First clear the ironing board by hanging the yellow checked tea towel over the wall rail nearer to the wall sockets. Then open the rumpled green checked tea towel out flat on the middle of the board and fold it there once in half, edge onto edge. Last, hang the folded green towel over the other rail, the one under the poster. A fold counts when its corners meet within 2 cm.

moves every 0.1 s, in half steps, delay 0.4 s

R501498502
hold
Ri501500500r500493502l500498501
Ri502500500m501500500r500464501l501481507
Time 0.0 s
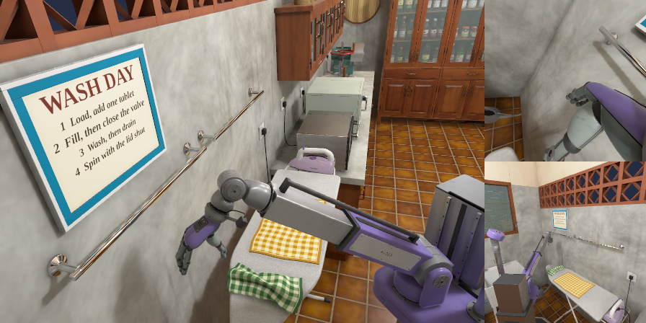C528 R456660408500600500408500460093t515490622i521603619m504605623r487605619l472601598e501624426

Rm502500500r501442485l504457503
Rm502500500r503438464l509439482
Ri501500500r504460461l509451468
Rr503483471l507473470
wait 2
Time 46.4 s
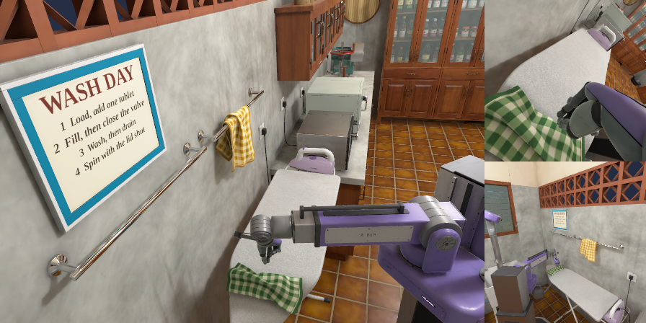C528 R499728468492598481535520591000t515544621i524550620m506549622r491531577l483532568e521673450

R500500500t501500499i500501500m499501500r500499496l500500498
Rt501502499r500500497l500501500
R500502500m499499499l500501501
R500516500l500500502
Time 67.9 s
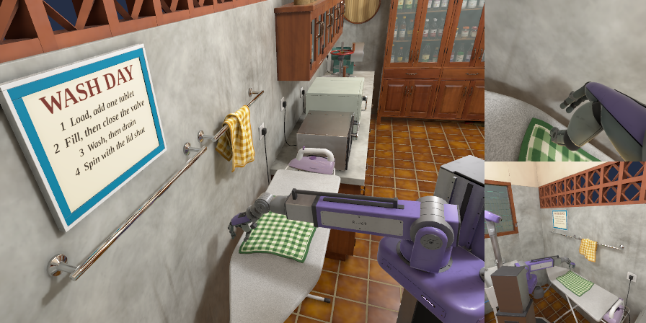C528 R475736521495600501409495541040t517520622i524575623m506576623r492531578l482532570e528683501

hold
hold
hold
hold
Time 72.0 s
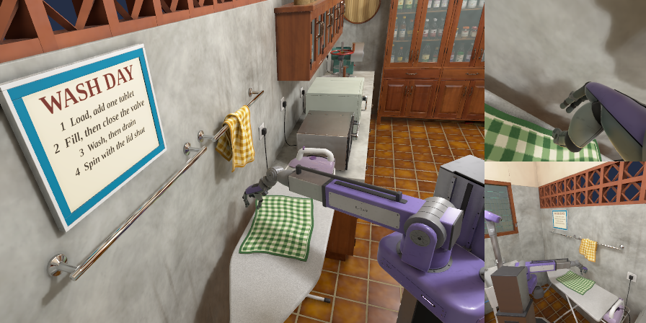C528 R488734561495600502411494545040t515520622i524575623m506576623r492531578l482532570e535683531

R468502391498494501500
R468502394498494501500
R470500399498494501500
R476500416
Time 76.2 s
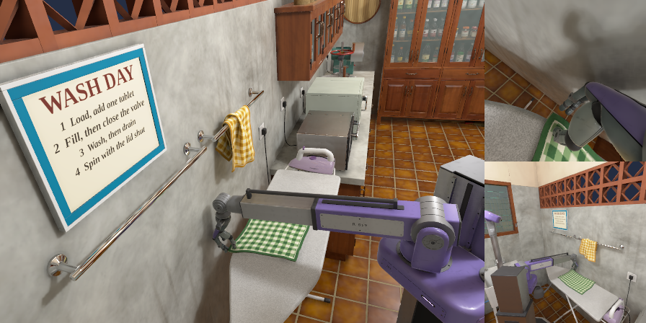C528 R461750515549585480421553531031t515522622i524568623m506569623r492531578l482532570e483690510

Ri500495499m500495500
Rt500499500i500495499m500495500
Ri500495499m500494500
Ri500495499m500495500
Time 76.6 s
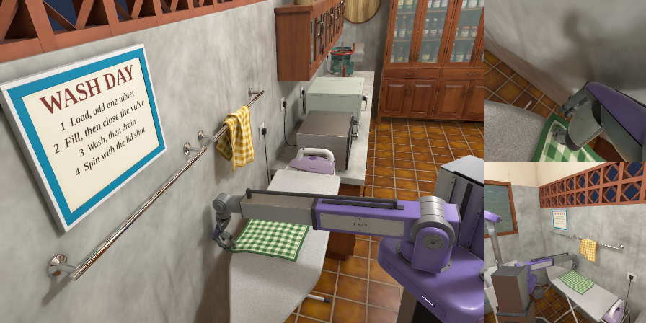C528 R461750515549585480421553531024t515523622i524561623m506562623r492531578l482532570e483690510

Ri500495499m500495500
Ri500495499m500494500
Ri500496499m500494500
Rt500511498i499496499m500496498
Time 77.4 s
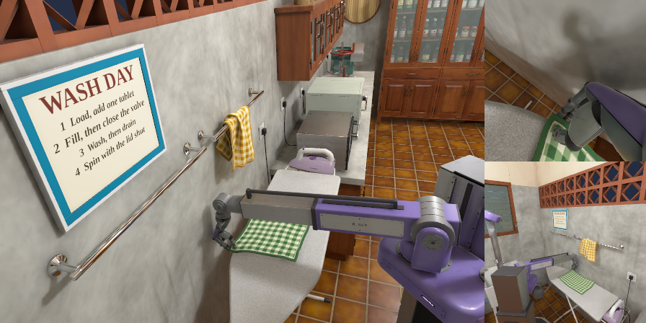C528 R461750515549585480421553531011t515522622i524549620m506549623r492531578l482532570e483690510

R500504500t507543474m497483489r500499496l501500496
R503504497r500499496l501499496
R506504498t507543474r500499496l501499496
R507504496m497484488r500499496l501500496
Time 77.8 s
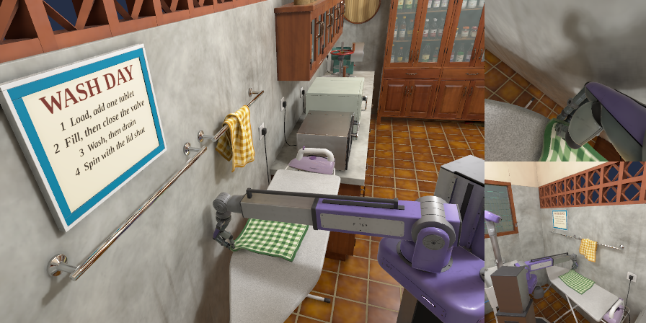C528 R462750515549585480421553531000t515532620i522543617m505542619r492530575l483531566e483690510

R507504496t507543473r500499496
R509502495r500499496
R510502494r500499496l500501499
R510500494t506542473r500500496l500501499
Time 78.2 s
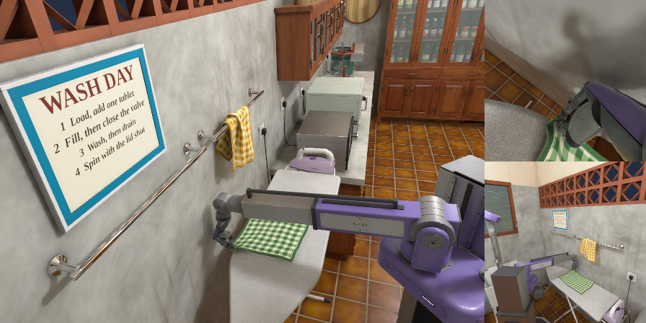C528 R462750515549585480421553531000t516534620i522544617m505541620r492529570l484530561e483689510

R510498494
R512498495
R510498497r499501498
R507496496
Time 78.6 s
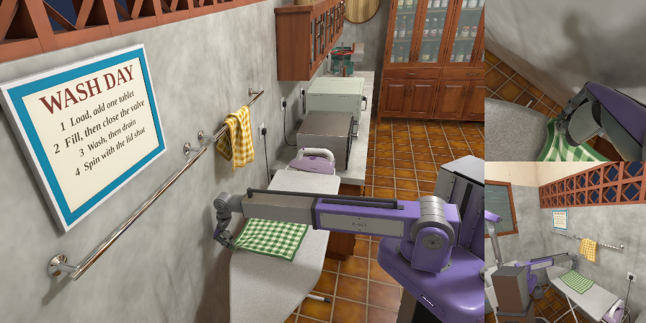C528 R462749515549585480421553531000t516535620i522544618m505541620r492528566l484531558e484689509

R506496498r500501498
R503494497r500500498
R502494499
hold
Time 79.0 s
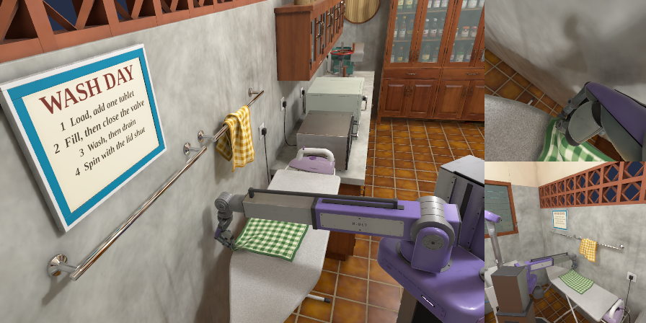C528 R464749514549585480421553531000t516536620i522545618m505541620r492529565l483531557e486688509

hold
hold
hold
R509478498
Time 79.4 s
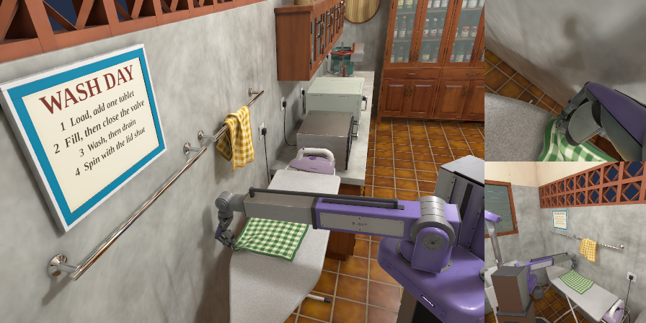C528 R464748514549585480421553531000t516536620i522545618m505541620r492529564l483531557e486688508

R518454493
R528430490i493483490
R534420487499500498500
R544418484497500497500
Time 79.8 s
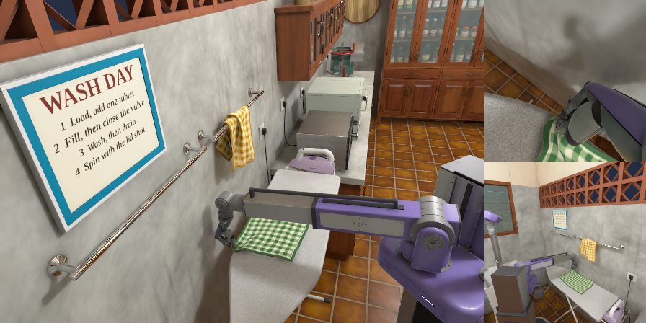C528 R464748514549585480421553531000t516536620i522545618m505541620r492529564l483531557e486687508

R551424480498500494500
R563434476497500490500
R572448474494500487500
R578464471493500485500
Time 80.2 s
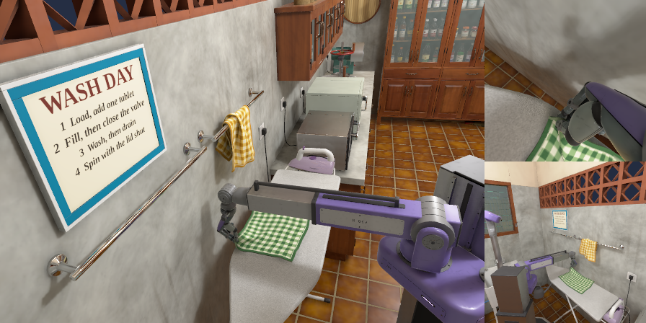C528 R470734512549585480421553531000t517536620i523545618m505541620r492529564l483531557e493674506

R579480470494500484500
R578500471497500487500
R573518472497500490500
R565534474
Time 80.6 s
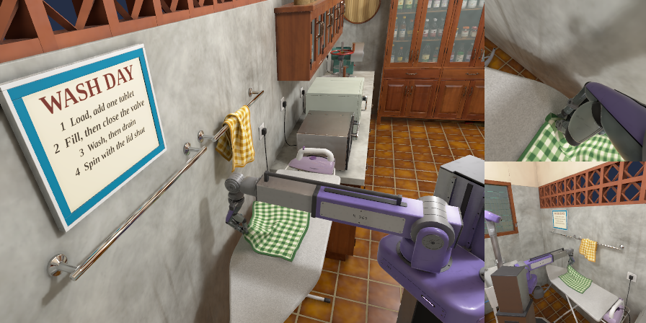C528 R483721507554581478425559530000t517536620i523545618m505541620r492529564l483531557e503665502

R556540479
R550546482
R548548483
R543544482
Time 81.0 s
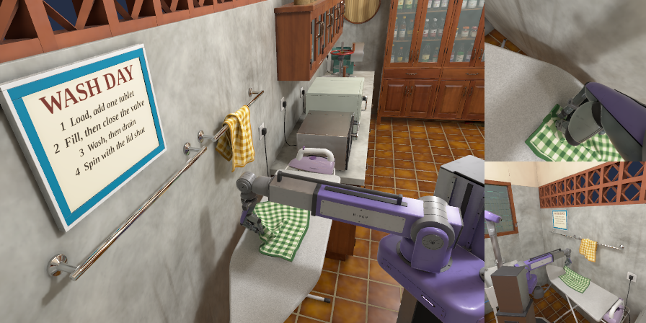C528 R499722501560576476429565528000t517536620i523545618m505541620r492529564l483531557e514668498

R540542485
R534538487
R529536488
R525532489
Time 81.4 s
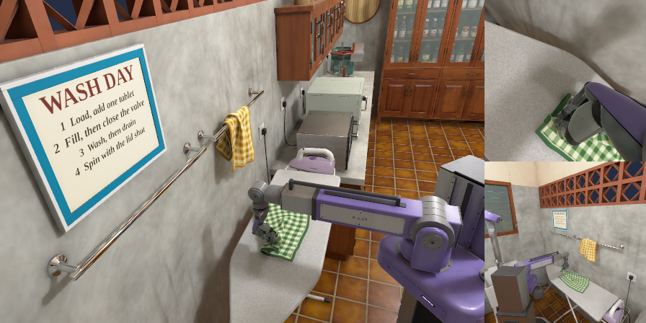C528 R509732497561576475430565528000t517536620i523545618m505541620r492529564l483531557e524676494

R524528491
R515516496
R506506498
hold
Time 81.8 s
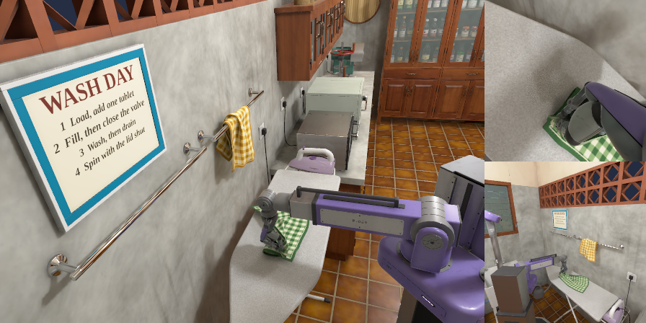C528 R516740495561576475430565528000t517536620i523545618m505541620r492529564l483531557e530682492

hold
hold
hold
hold
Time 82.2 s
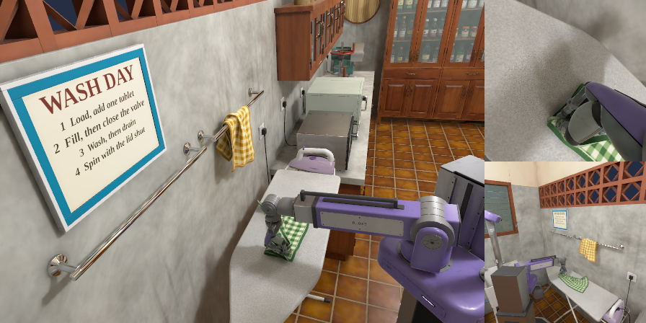C528 R518743494561576475430565528000t517536620i523545618m505541620r492529564l483531557e531684491

hold
hold
hold
R493478504502500506500
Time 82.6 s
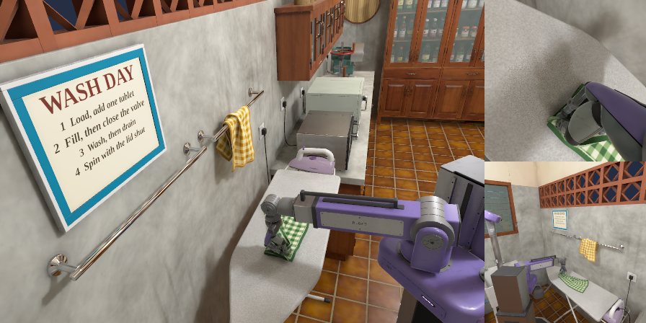C528 R518743494561576476430565528000t517536620i523545618m505541620r492529564l483531557e531684491

R482456507505500512500
R474438509507500518500
R466428510507500520500
R463428512508500522500
R459434516510500521500
R454444517508500519500
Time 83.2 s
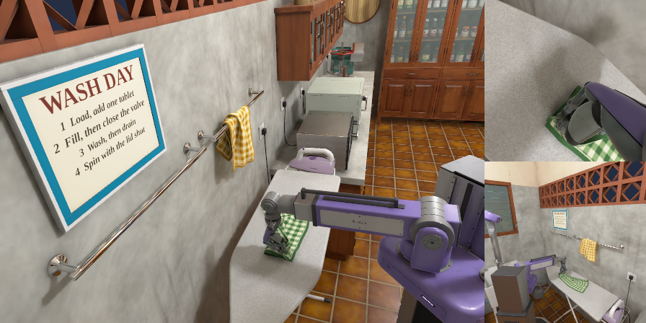C528 R516737495556579477426561529000t517536620i523545618m505541620r492529564l483531557e532678491

R453456519507500518500
R465482514506500516500
R480512507505500512500
R500540500
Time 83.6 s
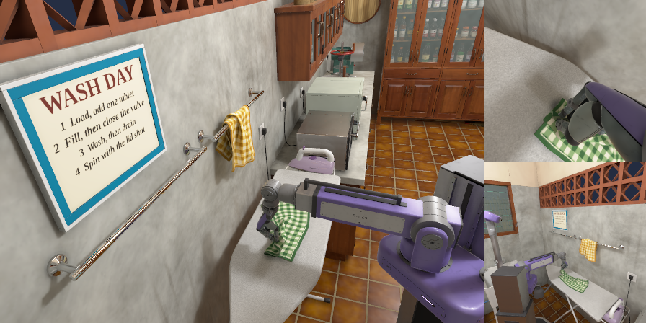C528 R507724498544588482418547533000t517536620i523545618m505541620r492529564l483531557e531666491

R513556494
R521558490
R521554490
R519546492
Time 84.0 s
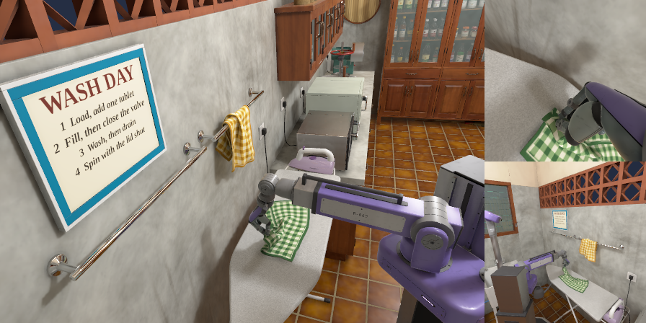C528 R500722500535592486414538534000t517536620i523545618m505541620r492529564l483531557e531668491

R518542493
R518538493
R516532494
R510518497
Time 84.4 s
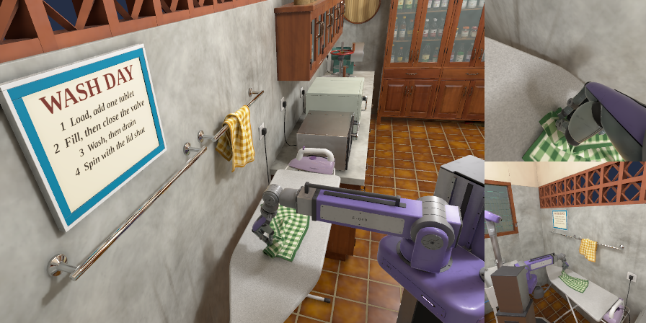C528 R504734499535592486414538534000t517536620i523545618m505541620r492529564l483531557e535677489

hold
R502500499
hold
hold
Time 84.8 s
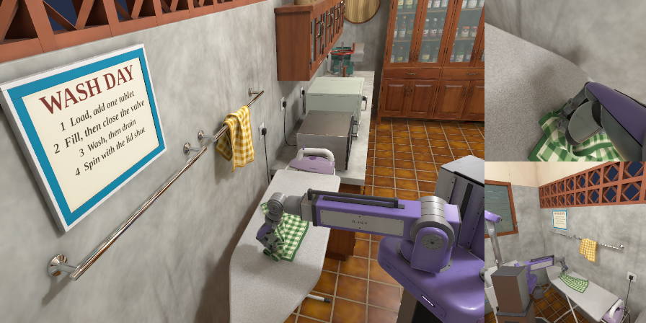C528 R507742498535593486414538534000t517536620i523545618m505541620r492529564l483531557e538682488

R491478502501500502500
R482456507501500504500
R472438510
R466430513501500504500
R455434514502500506500
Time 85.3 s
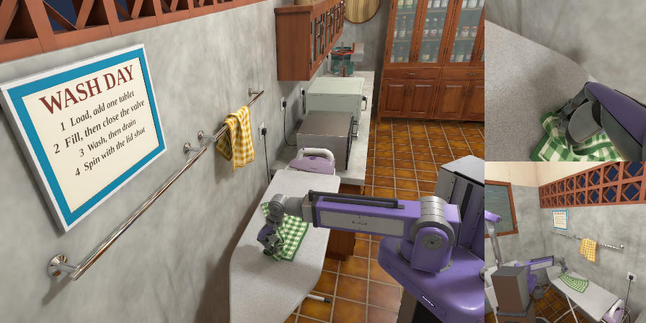C528 R507741498535593486414538534000t517536620i523545618m505541620r492529564l483531557e538681488

R447446518503500510500
R440466522506500513500
R437484521507500518500
R436498523507500518500t506541473
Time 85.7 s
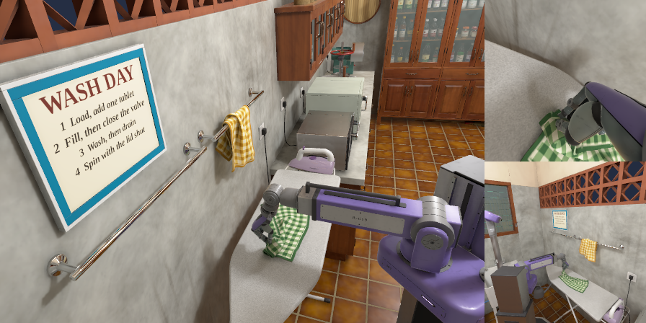C528 R500727500532594487413534535000t517536620i523545618m505541620r492529564l483531557e532671490

R443504519507500518500
R481504505
R527502488
R554500478500500500500
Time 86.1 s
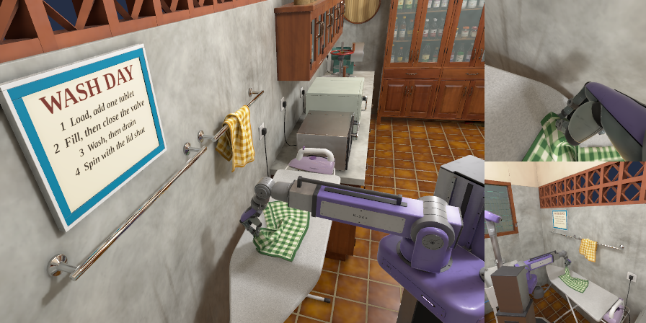C528 R487723505522597491410524536000t517536620i523545618m505541620r492529564l483531557e525669493

R563502476499500496500
R559512477496500493500
R553520479497500490500
R546528483495500488500
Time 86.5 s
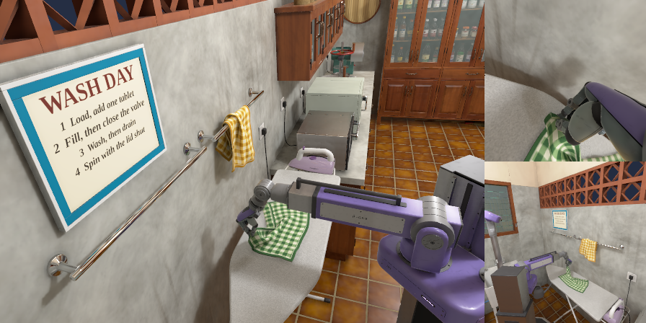C528 R488724504518598493409519536000t517537621i523545618m505541620r492529564l483531557e529670491

R541532484494500487500
R537536488495500488500
R531536490497500490500
R524534491496500493500
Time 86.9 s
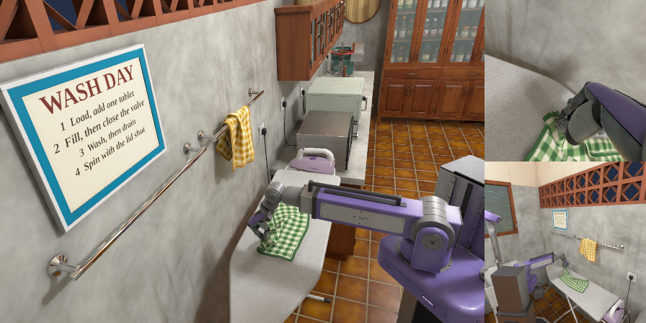C528 R500728500524597490410526536000t517537621i523545618m505541620r492529564l483531557e537672487

R519534492498500494500
R516534494499500496500
R515532496499500496500
R509518498
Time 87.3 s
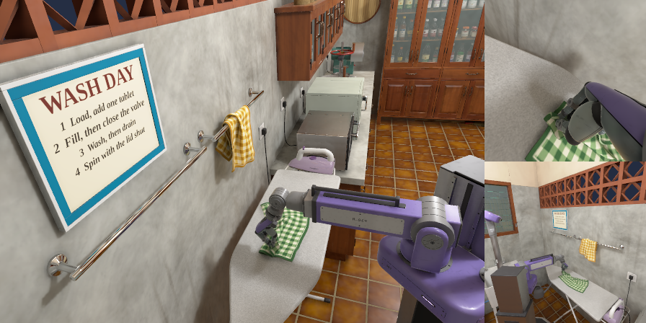C528 R506735497530594487412533535000t517537620i523545618m505541620r492529564l483531557e540677487

hold
R500500500
hold
hold
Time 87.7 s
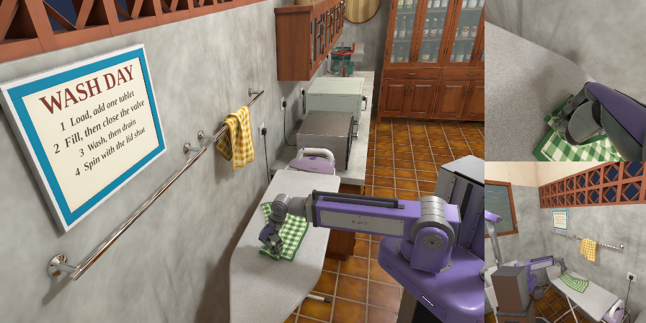C528 R509741496533593486413536535000t517537620i523545618m505541620r492529564l483531557e541682486

R503496500499500496500t505537477i495487492m498488490r499500500l500500502
R504494499498500494500t501518491i499501500m501507500r500500503
R506494498496500493500t499493500i502521505m502524503r499502510l500500507
R506496498495500491500t498482502i501528505m501529504r500501508l500500508
R506496498498500491500t497478502i500526502m500527502
R506496498498500491500t498485502i499514501m499517500r500501503l499500503
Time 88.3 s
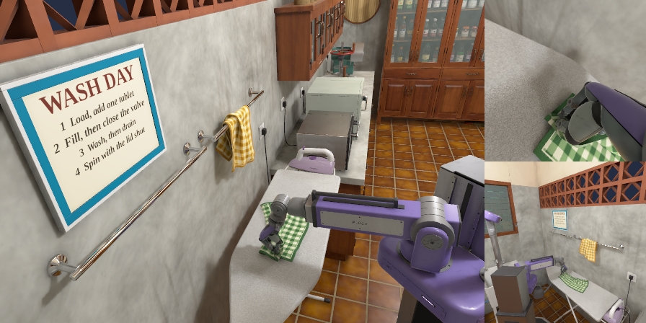C528 R510741496535593486414538534000t517538620i523547618m506543620r492529566l483531557e540681487

R509496495496500493500t499495501i500504500m499506500r500501503l499500502
R512496495496500493500i500499500l500501502
R515496496496500493500t500501500m500499500r500501503l500501505
R516496497497500490500l500501505
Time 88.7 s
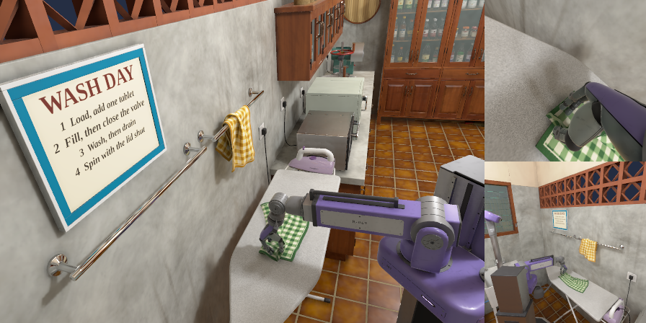C528 R511740496540590484416544533040t515520622i524576623m506574623r492530574l483531565e538681487

R517496496497498490500
R519496495496498493500
R522496495496500493500
R520496496498500491500
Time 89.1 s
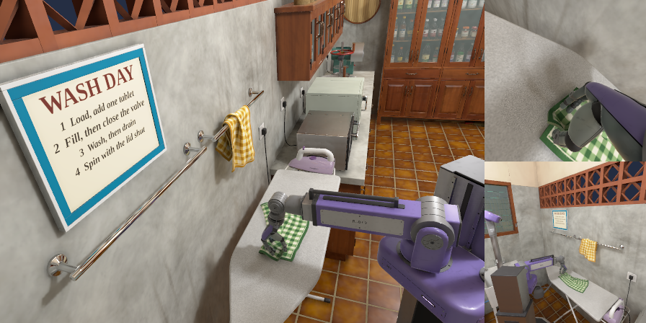C528 R514740495545587481419549532040t515520622i524575623m506575623r492531578l482532569e538680488

R519496495497500490500
R519496495496500493500
R517494496496500493500
R517494496498500491500
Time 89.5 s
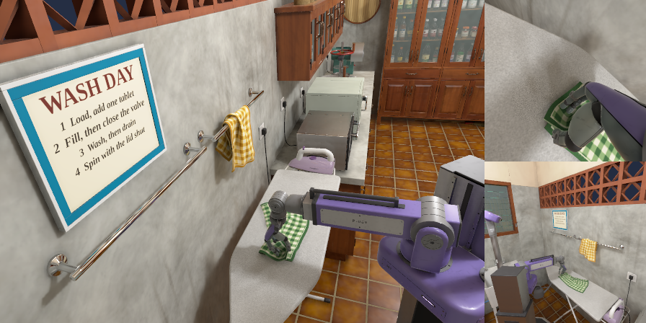C528 R518739494551584480422554531040t515520622i524575623m506575623r492532579l482532570e539680488

R515496496497500490500
R510494497496500493500
R506482498498500494500
R503470500
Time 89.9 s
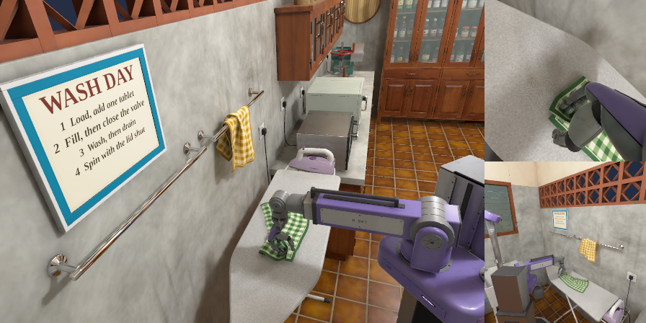C528 R522738493555580478425559529040t515520622i524575623m506575623r492532579l482532571e539679488

R500460500
R500454500
R502456499
R502462499
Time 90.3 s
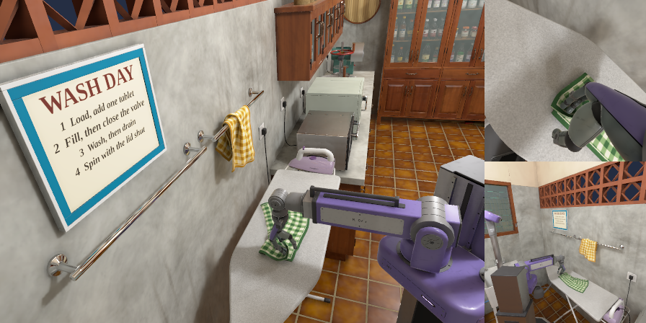C528 R524734492558578477428563529040t515520622i524575623m506575623r492532579l482532571e538677488

R500478500
R500492500
hold
hold
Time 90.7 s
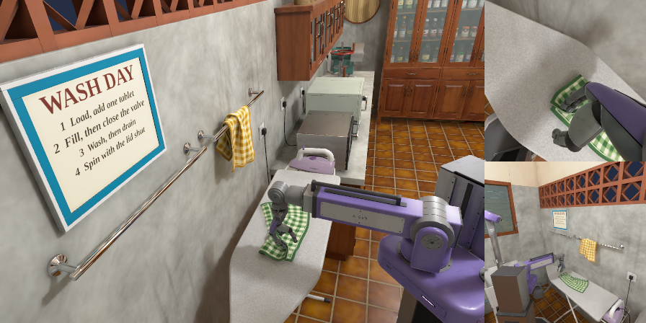C528 R524726492558578477428563529040t515520622i524575623m506575623r492532579l482532571e539670488

R500498521502500506500
R496496545504498515500
R494494570507498520500
R492494587509498526500
R491494601512496529500
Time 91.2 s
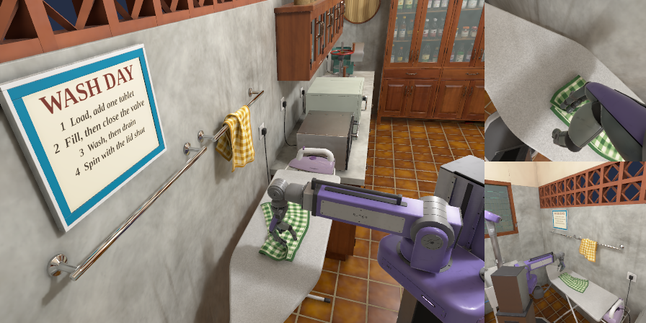C528 R524725493558578477428563529040t515520622i524575623m506575623r492532579l482532571e539669489

R492494606513496531500
R492496606513496531500
R494498604511496532500
R495502603511494535500
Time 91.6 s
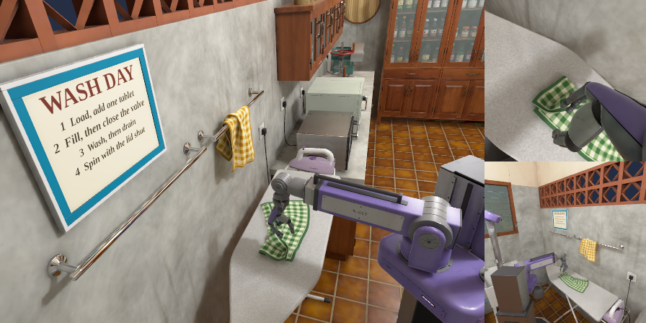C528 R522724508546587481418549530040t515520622i524575623m506575623r492532579l482532571e545668501

R497506599511492535500
R499510595512490537500
R501514591511490538500
R501516585508490538500
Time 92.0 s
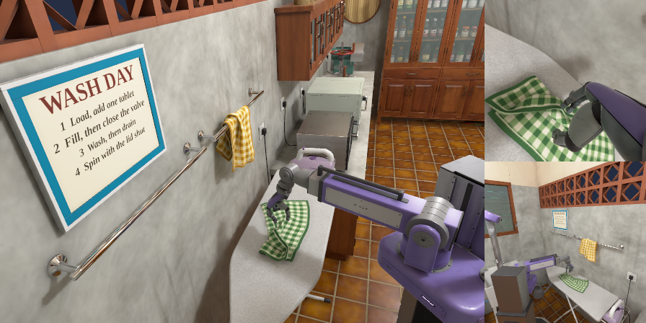C528 R519724530526596489409528530040t515520622i524575623m506575623r492532579l482532571e553669516

R501518582508490538500
R503522581510490536500
R502522580508488535500
R502522580508488535500
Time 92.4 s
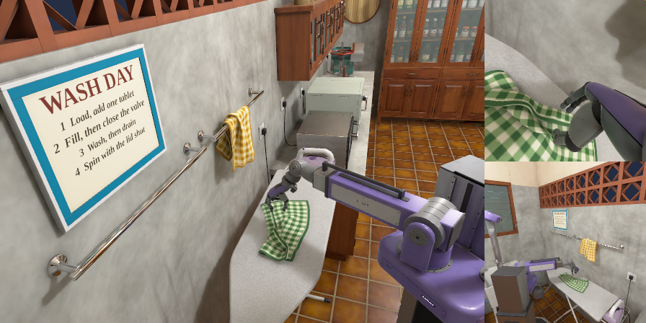C528 R518726550501600497403502525040t515520622i524575623m506575623r492532579l482532571e562676531

R503522578507488536500
R503524578507490536500
R501526572507490533500
R494532552506494523500
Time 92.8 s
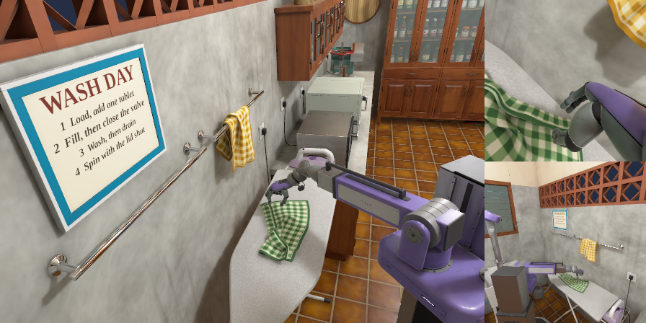C528 R517731567476597501404476516040t515520622i524575623m506575623r492532579l482532571e570687546

R489536527503496513500
R486536512
R486532502500500503500
R483520499
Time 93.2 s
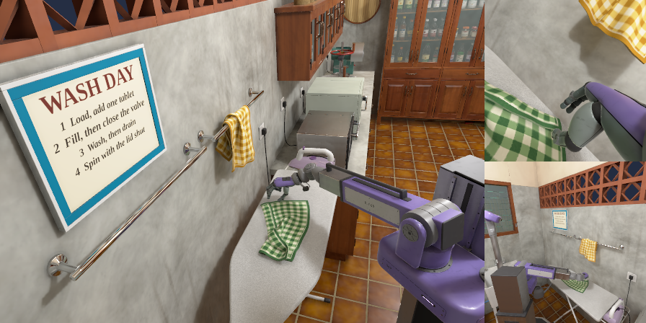C528 R517736583454589503412454507040t515520622i524575623m506575623r492532579l482532571e575700562

R480508498
R479500500
R477500498
R477500498t500501500
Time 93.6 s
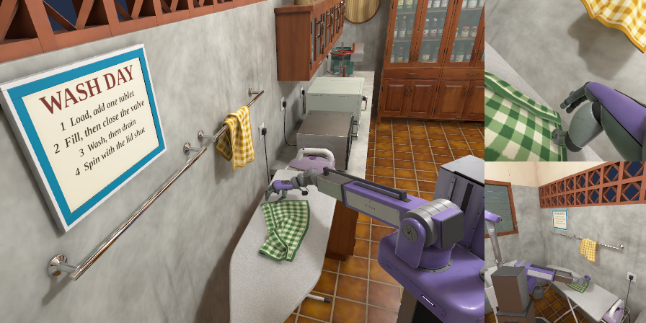C528 R514743585450586502414450506040t515520622i524575623m506575623r492532579l482532571e573707564

R479500500
R479500500
R482500500
R486500499
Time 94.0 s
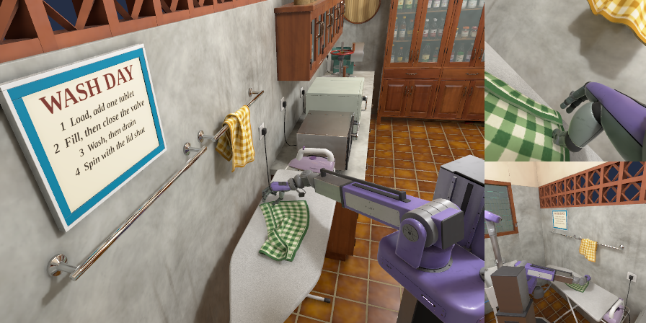C528 R510743585450587502414450506040t515519622i524575623m506575623r492532579l482532571e569707564

hold
Rt501501500
hold
hold
